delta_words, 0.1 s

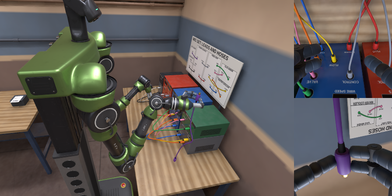R 293 446 677, 84 4 54, -54 0 84, 15, tips 0 -16 129, 12 16 130, -12 16 130. L 75 779 1139, 34 94 1, -4 0 100, 60, tips 0 39 138, 12 -38 139, -12 -38 139. Base. Camera 1061, 2 56 83, 100 -4 0

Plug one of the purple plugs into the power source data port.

R up 7 away 1 tipaway 1 cw 1 tipright 1 close 15t500506496i500495497m500496498 L right 0 open 1t500500499i500500499m500500499 B500500500
